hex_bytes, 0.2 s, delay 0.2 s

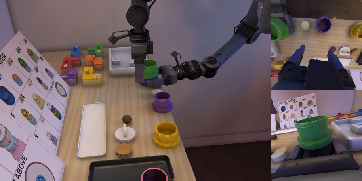R 34 537 1024, -98 9 -18, -18 0 98, 81. L 3 421 847, 0 100 1, -6 1 -100, 82. Base. Camera 557, -2 50 86, 100 3 0

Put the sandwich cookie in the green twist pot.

80080080080080080039C7D48BD8127FA808663365800800800
